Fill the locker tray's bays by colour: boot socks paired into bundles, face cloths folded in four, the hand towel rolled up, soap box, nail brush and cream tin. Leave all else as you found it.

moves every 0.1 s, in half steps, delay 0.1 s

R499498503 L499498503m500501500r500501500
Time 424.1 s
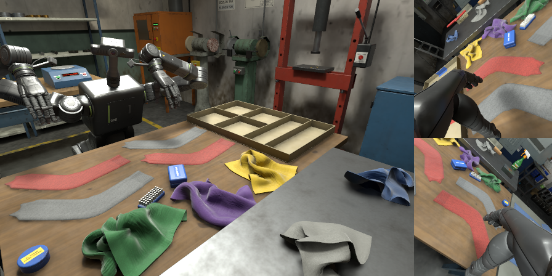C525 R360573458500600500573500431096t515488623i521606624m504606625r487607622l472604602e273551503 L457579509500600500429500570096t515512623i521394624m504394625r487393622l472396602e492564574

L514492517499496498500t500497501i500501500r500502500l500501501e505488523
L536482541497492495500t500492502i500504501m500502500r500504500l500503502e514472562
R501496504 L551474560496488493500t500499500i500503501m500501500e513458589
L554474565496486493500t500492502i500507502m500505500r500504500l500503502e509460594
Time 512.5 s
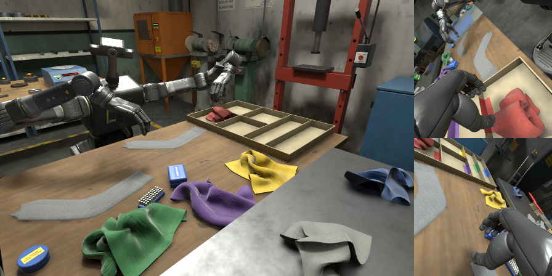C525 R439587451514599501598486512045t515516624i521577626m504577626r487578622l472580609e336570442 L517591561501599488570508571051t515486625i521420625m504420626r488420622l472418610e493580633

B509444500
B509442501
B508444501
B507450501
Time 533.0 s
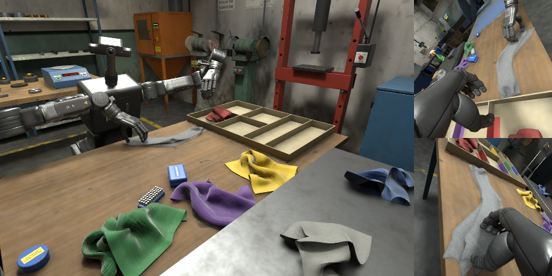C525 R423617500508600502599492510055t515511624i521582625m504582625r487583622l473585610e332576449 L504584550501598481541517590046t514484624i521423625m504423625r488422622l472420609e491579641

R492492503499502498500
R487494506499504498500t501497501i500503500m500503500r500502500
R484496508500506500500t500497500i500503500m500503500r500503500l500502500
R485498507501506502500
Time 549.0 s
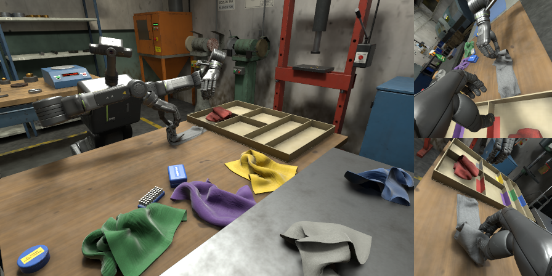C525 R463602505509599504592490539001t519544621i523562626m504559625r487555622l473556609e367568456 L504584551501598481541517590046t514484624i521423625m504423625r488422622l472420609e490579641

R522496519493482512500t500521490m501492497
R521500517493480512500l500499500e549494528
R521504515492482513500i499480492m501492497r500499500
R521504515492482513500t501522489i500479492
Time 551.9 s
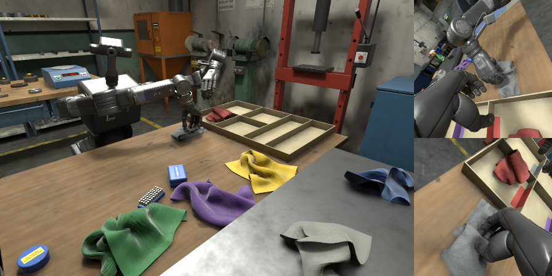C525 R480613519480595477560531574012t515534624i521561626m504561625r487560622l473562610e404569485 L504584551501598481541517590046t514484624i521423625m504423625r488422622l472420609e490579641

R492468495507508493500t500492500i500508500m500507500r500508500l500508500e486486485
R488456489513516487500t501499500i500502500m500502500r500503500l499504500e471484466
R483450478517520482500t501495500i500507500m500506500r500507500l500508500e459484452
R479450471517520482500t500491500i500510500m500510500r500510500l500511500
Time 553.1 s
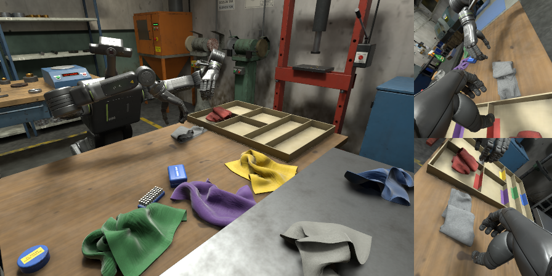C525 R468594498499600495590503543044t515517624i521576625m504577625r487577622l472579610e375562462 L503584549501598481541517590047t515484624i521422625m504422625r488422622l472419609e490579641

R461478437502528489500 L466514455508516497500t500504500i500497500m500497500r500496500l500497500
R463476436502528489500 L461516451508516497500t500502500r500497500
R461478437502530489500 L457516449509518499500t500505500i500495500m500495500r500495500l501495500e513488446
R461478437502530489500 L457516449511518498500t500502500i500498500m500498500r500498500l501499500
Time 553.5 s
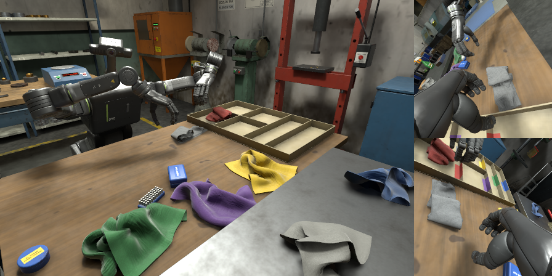C525 R460589483507600497598493521044t515517624i521576625m504577625r487577622l472579610e361561456 L496588540500599487552511585055t515488624i521418625m504418625r488417622l472415609e493578632

R460478435502528489500 L459516448509518496500t500506500i500494500m500495500r500494500l500496499
R462478434502528489500t500499500i500501500r500501500e444500491 L459518448508516497500t500502500i500498500m500498500r500498500l500499500
R462480434502528489500e445500493 L459518448508516497500t500506500i500494500m500494500r500494500l500495499
R460480438502528489500e446502494 L456516447508516497500t500502500i500498500m500498500r500499500l500499500
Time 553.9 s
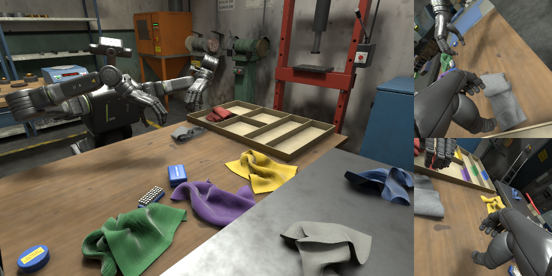C525 R452585469515599496599485500044t515517624i521577625m504577625r487577622l472579610e348562453 L488592529501600494563504578064t515493624i521413625m504414625r488413622l472410609e495576620

R460480438502528489500 L456516447508518497500t500507500i500493500m500493500r500493500l500495498
R460480438501528490500 L456518447508518497500t500502500i500498500m500498500r500498500l500498499
R461480437501530490500 L459520448509516499500t500507500i500494500m500493500r500493500l500494498
R464480445501528490500 L461516454506516498500
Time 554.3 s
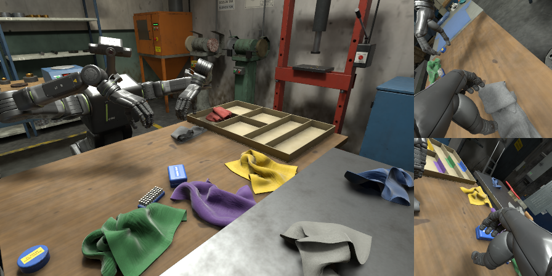C525 R445582457521598494596478482045t515517624i521577625m504577625r487578622l472579610e337563452 L480596519502600499571499570075t515498624i521408625m503408625r488408622l472407608e496574606

R477486465500516493500 L475508473504510499500
L490500492
hold
hold
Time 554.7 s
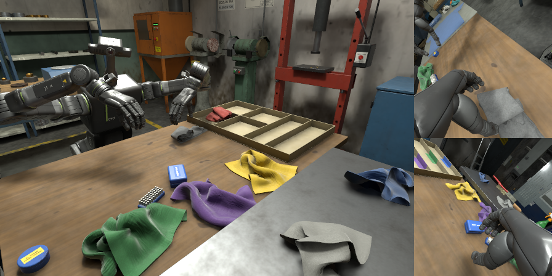C525 R441580448525596492592474470045t515517624i521577625m504577625r487578622l472579610e331564452 L475598512502600503576496565084t515503624i522404625m503404625r488403622l472403606e495574597

R499498503500502500500
hold
R499496503500500500500 L496504498501504497500t500498500i499501500r500504500l500502501
L489514490505512492500t500492501i499504501m501502500l500503501e495494477
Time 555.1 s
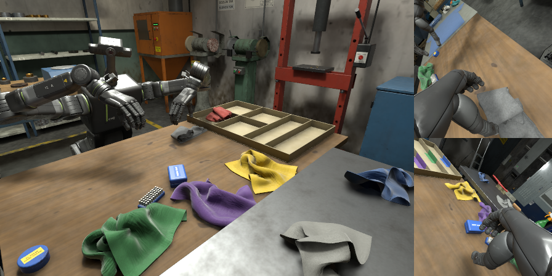C525 R441580448525596492591474469045t515517624i521577625m504577625r487578622l472579610e331564452 L475598513502600503576496565084t515503624i522404625m503404625r488403622l472403606e495574597

R498498501 L484522487507518488500t500498500i500502500r500501500l500499500e492492462
Re499496503 L482522483506522487500t500496500i500504500m500505500r500504500l500502501e490494459
L485522484506522487500t500493499i500508499m500510500r500504500l500507502
L484522487507520488500t500496500i500501500m500502500r500505500l500506502
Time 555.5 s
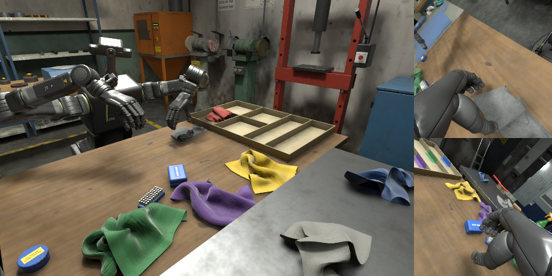C525 R441580448525597492591474469045t515517624i521577625m504577625r487578622l472579610e331564452 L473603510510599506582489556077t515499625i521408626m504406625r488406622l472404607e493573592

L483524489507520488500t500487500i500506500m500504500r500506500l500506501
L484524487506520487500t500498500m500503500r500504500l500505500
L488524489505516490500t500497500m500505500r500505500l500507500
L494522494t500498500i500505500m500505500r500505500
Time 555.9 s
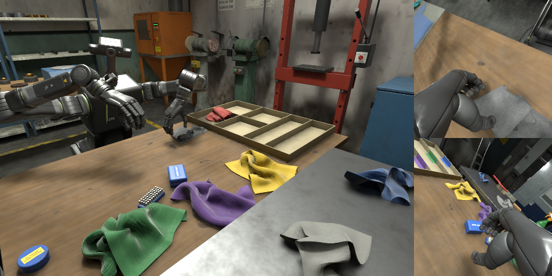C525 R441580448525596492591474469045t515517624i521577625m504577625r487578622l472579610e331563452 L470608506521597509589477540060t515489625i521415625m504413625r488414622l472415609e491573584

L498520501i500505500m500505500r500505500
L501520504t500501500i500501500m500501500
L499518503t501489499i500506500m500503500
L499516503t500499500i500501500
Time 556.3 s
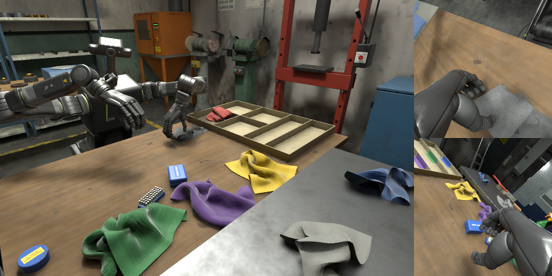C525 R441580448525596492591474469045t515517624i521577625m504577625r487578622l472579610e331563452 L470613506522597509589476539055t515488625i521419625m504417625r488419622l472418609e491575582

L499514503t500494500i500504500r500505500l500504500
L499514503t499504500i500498500r500501500l500499500
L498510504
Lr500498500
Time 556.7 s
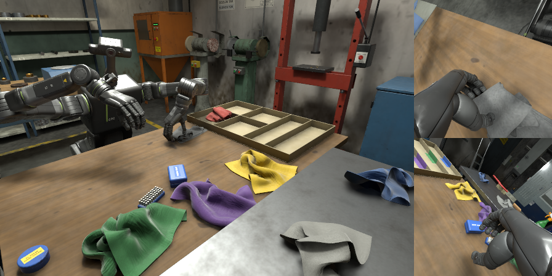C525 R441580448525596492591474469045t515517624i521577625m504577625r487578622l472579610e331563452 L469617506522597509589476539048t515484624i521422626m504420625r488422622l472419609e492577583

L499500503t500502500
Lt500502500
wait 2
Lt501501500
Li501498500
hold
Lt500499500i500501500m500502500r500502500l500503500
L502500503t500497500m500501500r500505500l500506500
L503500505501500497500t500491500i500505500m500502500r500505500
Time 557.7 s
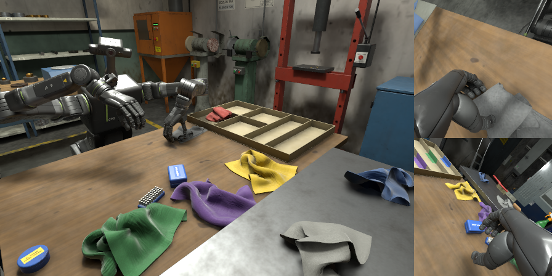C525 R441580448525596492591474469045t515517624i521577625m504577625r487578622l472579610e331563452 L469617506522597509589477539051t515487624i521421625m504421625r488421622l472419609e492578583

L505500504502500496500t501482497i500510499m500504499r500504500l500504500
L505500504502500496500t502476495i500513498m500507499r500503500l500503500
L504500502502500496500t502474493i499515497m500510498r500505500l500505500
L502500503t502477493i499514497m500510499r500506500l500506500
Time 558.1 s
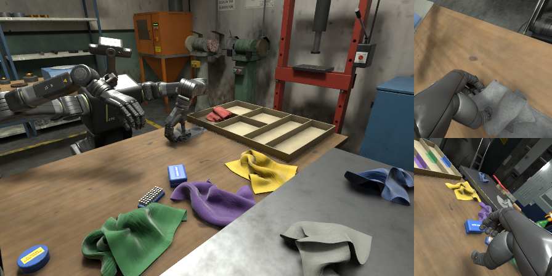C525 R441580448525596492591474469045t515517624i521577625m504577625r487578622l472579610e331563452 L470617506524597510588474539024t516468622i521432624m504426624r488426622l472425609e492577583

L502500503501500497500t502483494i500512497m500509498r500507500l500507500
L503500505499500496500t501487495i500511497m500507499r500507500l501506500
L503500505501500494500t501486495i500512497m500506499r500506500l501506500
L502502503502500496500m500506500r500505500e497492495
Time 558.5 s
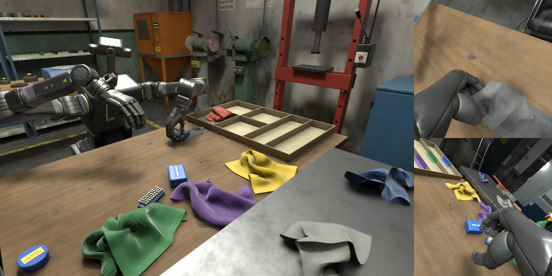C525 R441580448525596492591474469045t515517624i521577625m504577625r487578622l472579610e331563452 L471617507527596511588471539008t517459620i521437624m504435623r488434622l472433609e491577583

L504502502502500496500t501485494i499513496m500506499r500504499l500504500
L504502502502500496500t501484494i499514496m500506499r500504499l500503500
L503504505502500496500t501483493i500515496m500506498r500504499l500503500
L503504505501500494500i500516495m500506498
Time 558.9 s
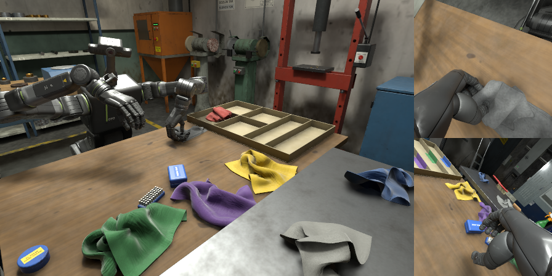C525 R441580448525596492591474469045t515517624i521577625m504577625r487578622l472579610e331563452 L472617507529595513587468538007t517459621i520437624m504437624r487438622l473437609e491575582

L505504504501500494500t501482492m501507498r500504500l500502500
L505504504502500496500i499516495l500502500
L503504505502500496500t501481492
Li500517494
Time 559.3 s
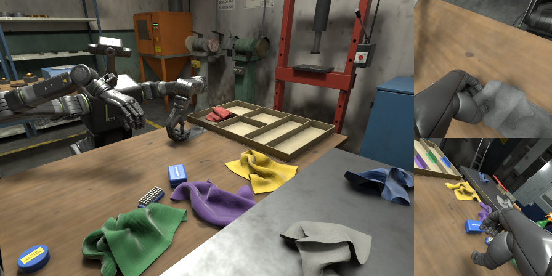C525 R441580448525596492591474469045t515517624i521577625m504577625r487578622l472579610e331563452 L472617507532594513586465537006t517459621i521438625m504439624r487441622l473440609e491575582

Lt501480491m500507498r500503500l500501500
Lt501479491i499518494l500502500
hold
Lm500508497
Lt501478490i500518493r500503499l500501500
Li500519493
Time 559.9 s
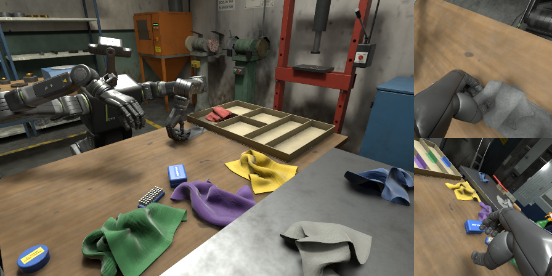C525 R441580448525596492591474469045t515517624i521577625m504577625r487578622l472579610e331563452 L472617507533593514586464537006t518459622i520438626m504440625r487442622l473442609e491574582

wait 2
L503502505m500508497
L507494507499498506500l500501500
L510482512497494509500t501477489
L510476515495492510500r501503499
L508472516494494509500i499519493
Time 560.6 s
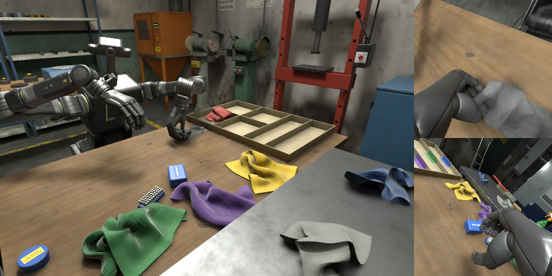C525 R441580448525596492591474469045t515517624i521577625m504577625r487578622l472579610e331563452 L473616508530595513586467539005t518460622i521439626m504441625r487444622l472444609e491574583

L508472516495494510500
L510474515495492510500
L514478517493490512500t501476489m501508497
L514478522492488513500i500519493l500501500
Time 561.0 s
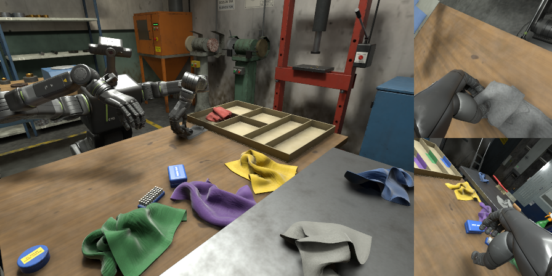C525 R441579448525596492591474469045t515517624i521577625m504577625r487578622l472579610e331563452 L475611511522597511586475544005t518460622i520439626m504441625r488445622l472444609e493574588

L515480523490486514500
L516482525491486515500i500520493r500502500
L518482524491486515500i499520492e508508542
L518484524491484515500m500509496e507506541
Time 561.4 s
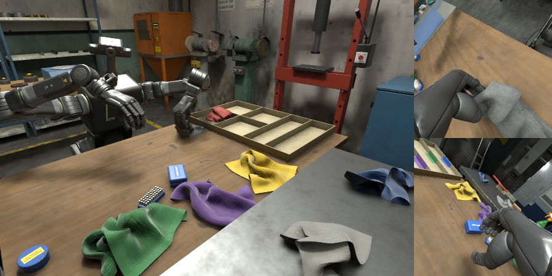C525 R441579448525596492591474469045t515517624i521577625m504577625r487578622l472579610e331563452 L477607515512599506583487554005t518459622i522439626m504441625r488445622l472445609e495576596

L517486522492484513500t501475488r500503499l500501500
R499496503 L517488522492486513500i498520492
L515492523489486512500
L515496523487486513500
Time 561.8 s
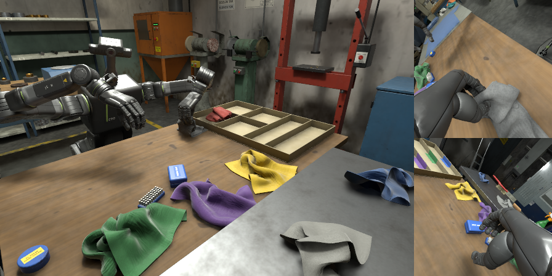C525 R441579448525596492591474469045t515517624i521577625m504577625r487578622l472579610e331563452 L480605519503600501578497562004t518459622i522439626m504441625r487445622l472445609e496578605

L514498522489486512500
L514500522489486512500
L515502519489486512500
L515502519486486511500
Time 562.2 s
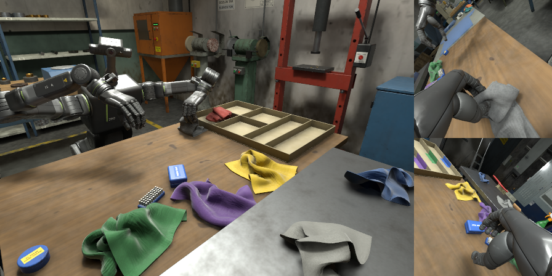C525 R441579449525596492591474469045t515517624i521577625m504577625r487578622l472579610e331563452 L484604523493599492571511570004t518459622i522439626m504441625r487445622l472446609e497582615

L513504520486486511500
L511506521489486512500
L509508518488486510500
L506512517488488510500
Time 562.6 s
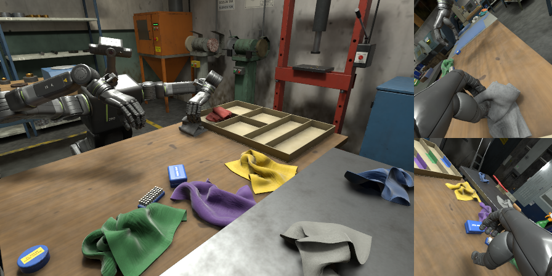C525 R441579449525596492591474469045t515517624i521577625m504577625r487578622l472579610e331563452 L486605526487598482563522575004t517459622i522439626m504441625r487445622l472446609e496586624

L507516515487490509500
L509516513487492509500
L509516513487492509500
L509514513487492509500
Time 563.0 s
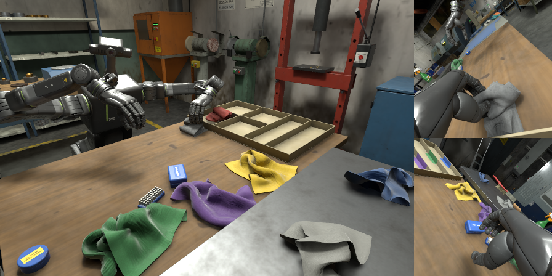C525 R441579449525596492591474469045t515517624i521577625m504577625r487578622l472579610e331563452 L488608529481594471554534577004t517459622i522439626m504441625r487445622l472446609e494590632

L505508508492494505500
hold
hold
hold
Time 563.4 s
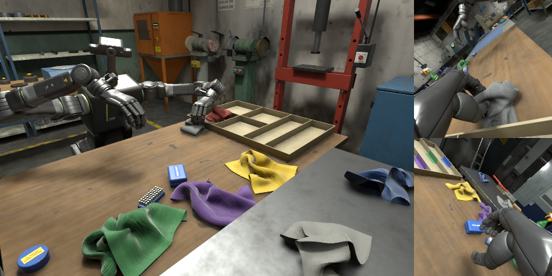C525 R441579449525596492591474469045t515517624i521577625m504577625r487578622l472579610e331563452 L490610530479591465549541577004t517459622i522439626m504441625r487445622l472446609e493593637

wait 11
L499498503503500498500t501477489
L502496503505500497500t500485494i498514495m501506498r500499499l500497501
L502494503507500496500t498501500i499504498m500500499r500494499l499493501e503488493
L502494503508500497500t498508502i499501499m500498500r500494499l500493500
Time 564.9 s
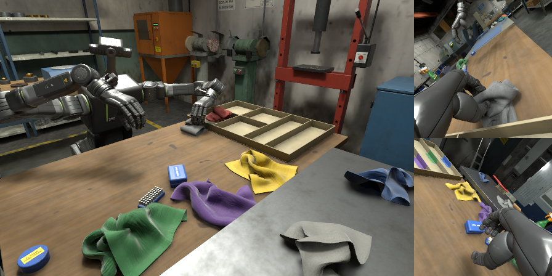C525 R441579449525597492591474469045t515517624i521577625m504577625r487578622l472579610e331563452 L490610531480592466550539577004t517459622i522439626m504441625r487445622l472446609e493592636

L502494503508500497500t498514502i500494499m500493500r501489500l500489500
L502492503505498497500t498508501i500498499m500497500r501496500l501495500
L501490504507500496500t499510500i500493499m500493499r500494500l500492500
L499488503507500496500t500503500i500498500m500499500r500499500l500497500
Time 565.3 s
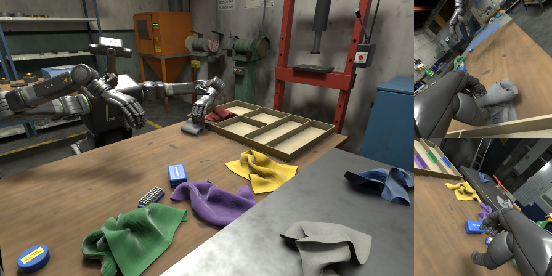C525 R441579449525597492591474469045t515517624i521577625m504577625r487578622l472579610e331563452 L491610531482594471550534579019t515470625i521436625m504436625r487436622l472436609e493590635

L499486498508502495500t500505500i500493500m500494500r500493500l500493500
L496482498510506493500t500501500i500498501m500497501r500496500l500497500
L495476496510506493500t500506500i500493500m500492500r500492500l500492500
L494474494510506493500t500502500i500499500m500498500r500498500l500498500
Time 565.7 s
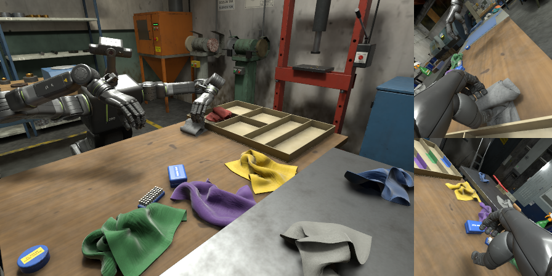C525 R441579449525596492591474469045t515517624i521577625m504577625r487578622l472579610e331563452 L491607532485596477553527580031t515476624i521430625m504431625r488430622l472428610e494588632

L494474494511506491500t500506500i500494500m500494500r500494500l500493500
L494476494511506491500t500501500i500499500m500499500r500499500l500499500
L491480494510506493500t500507500i500493500m500493500r500493500l500493500
L488484493508508495500t500502500i500499500m500499500r500499500l500499500
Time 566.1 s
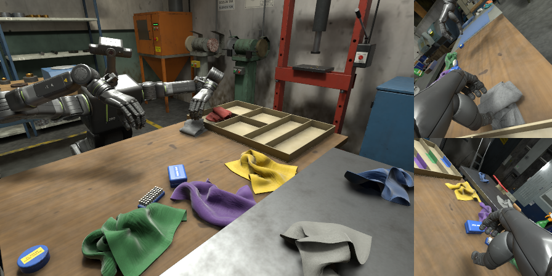C525 R441579449525596492591474469045t515517624i521577625m504577625r487578622l472579610e331563452 L491602531490598485558518580041t515481624i521425625m504425626r488424622l472422610e495584627

L489488490506508494500t501507500i500494500m500494500r500494500l500494499
L489490490506508494500t501501500i500499500m500499500r500499500l500499499
L488490489507508493500t500507500i500493500m500493500r500493500l501496500
L488490489507506493500t500501500i500498500m500499500r500498500
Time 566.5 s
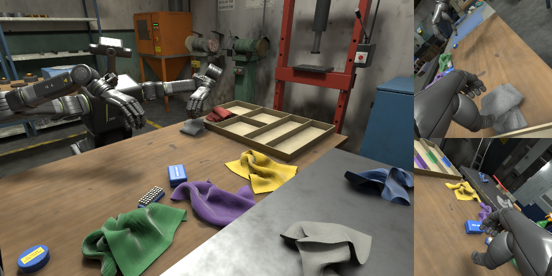C525 R441579449525597492591474469045t515517624i521577625m504577625r487578622l472579610e331563452 L489600529493599490562512578050t515486625i521421625m504421626r488421622l472419609e496582621

L488490489508506495500t500507500i500493500m500494500r500493500l500493500
L489492490508506495500t500510500i500490500m500490500r500490500l500492499e500482474
Lt500515500i500486500m500484500r500486500l500489497
L497496499501502497500t500517499i500484500m500482500r500485500l500488495
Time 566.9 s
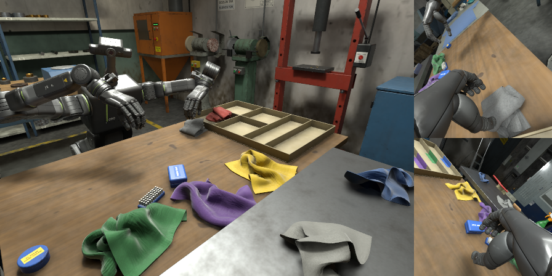C525 R441579449525596492591474469045t515517624i521577625m504577625r487578622l472579610e331563452 L487599527496600497566505575060t515490625i521416625m504416626r487415622l472413609e496579615

L498498501t500513499i500490500l500489495
Lr500492500
Li500498499
L498500501t500499501i500499500m500501500r500499500l499500500
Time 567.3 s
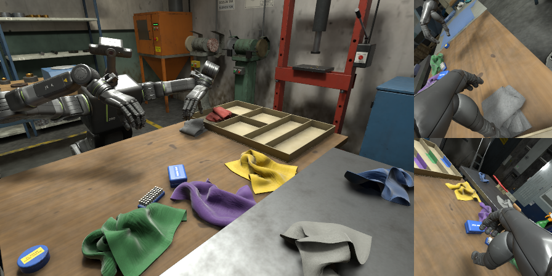C525 R441579449525596492591474469045t515517624i521577625m504577625r487578622l472579610e331563452 L487599526498600498567503574096t515510624i521398625m504397626r487397622l472398604e496578615

L492512498502500499500
L483526496505498497500t500497501i500499500l500501501
L481534496507498496500t500495501r500502500
L483534496506498494500t500491502i500504501m500502500
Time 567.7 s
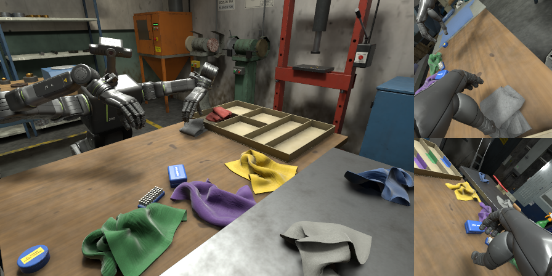C525 R441579449525596492591474469045t515517624i521577625m504577625r487578622l472579610e331563452 L485601526499600499567501574096t515509624i521397625m504397626r487396622l472399604e496579614

L489536498t500501500i500499500m500499500
L496538501t500497501i499500500m500501500r500505500l500503502
L499540503t500505499i500497499r500500499l500499500
L501540502
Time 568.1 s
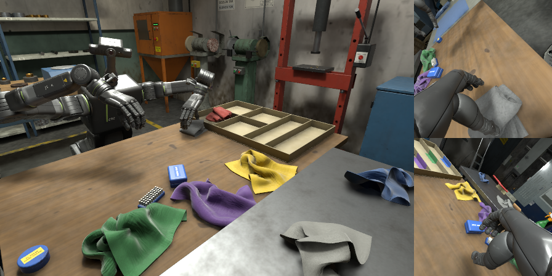C525 R441579449525596492591474469045t515517624i521577625m504577625r487578622l472579610e331563452 L483610525502600502566497575091t515505625i521400626m504398626r487399622l472399604e497581615

L498532501t500503499l500498499e501508504
L497522502r500499500
L497514502500500500500
L498514501
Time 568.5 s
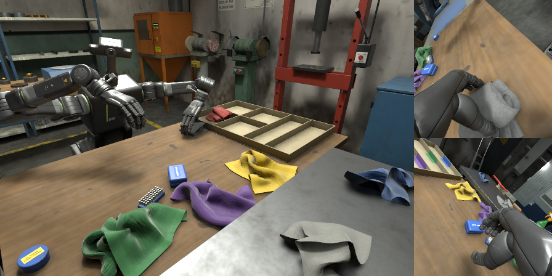C525 R441580449525597492591474469045t515517624i521577625m504577625r487578622l472579610e331563452 L483616525502600502566497575093t515508624i521402627m504398626r487398621l472398604e497584616

hold
hold
hold
hold
hold
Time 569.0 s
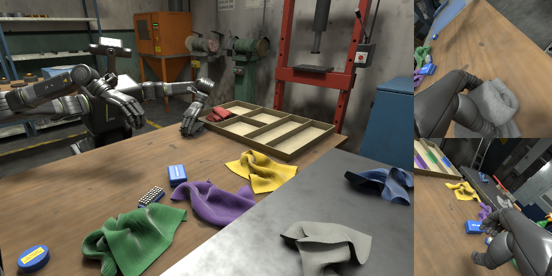C525 R441579449525596492591474469045t515517624i521577625m504577625r487578622l472579610e331563452 L483618525502600502566498575093t515508624i521402627m504399625r487398621l472399604e497584616

hold
L499502503t500495501i500499499m500505500r500505500l500504502
Lt500494501i500502499r500506500l500506503
Lt500494500i500505499r500506500l500503502
Lt500493500m500507500r500506500l500504502
Lt500489500i500503498m500511500r500506500l500504502
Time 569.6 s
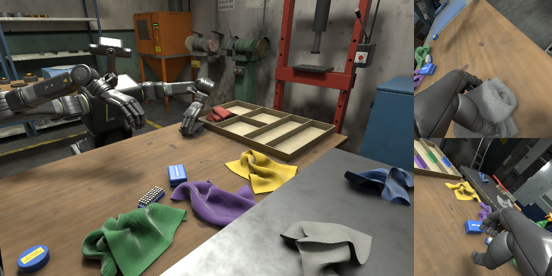C525 R441579449525596492591474469045t515517624i521577625m504577625r487578622l472579610e331563452 L483618525502600502566498575086t515504625i521405627m504402625r487404621l472403606e497584616

L499502503500500500500t500488500i500506499m500512500r500508500l500507502
Lt500488500i500510499m500512500l500510502
Lt500494500i500503500m500501500r500505500l500505501
L498502501t501481499i500509500m500505500r500506500l500504500
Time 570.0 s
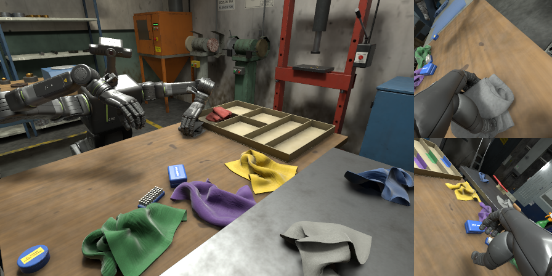C525 R441579449525596492591474469045t515517624i521577625m504577625r487578622l472579610e331563452 L483619526502600501566498575066t515494624i521413625m504413625r487412621l472412609e497585617

L498502501499500503500t502468495i500515499m500508499r500507500l500503500
Lt502467494i500517499m500510499l500504500
Lt502473492i500517497m500513498r500508500l500507500
Lt502483494i500515497m500513498r500512500l500511500
